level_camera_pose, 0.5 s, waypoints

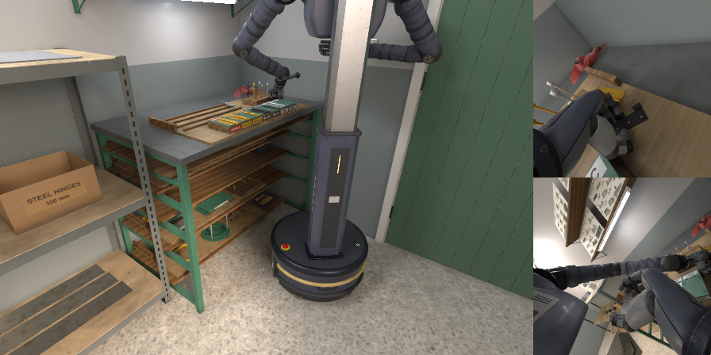R 292 93 1555, -61 -9 -79, -79 1 61, 45, tips 15 17 124, 21 77 125, 4 77 125, -12 78 122, -27 80 109. L 80 446 1815, 8 100 3, 39 -1 -92, 17, tips 17 -24 107, 17 -68 107, 6 -44 65, -10 -41 58, -21 -40 53. Base. Camera 1314, 1 46 89, 100 -1 0
R573523639439491421421501561045t500500500i500500500m500500500r500500500l500500500 L520611704508600503539499408017t500500500i500500500m500500500r500500500l500500500 B500500500

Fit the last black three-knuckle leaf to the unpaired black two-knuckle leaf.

R573523639439491421421501561046t500499500i500501500 L520603703508600503539500408002t500494498i501508498m500499498r499498498l500499498
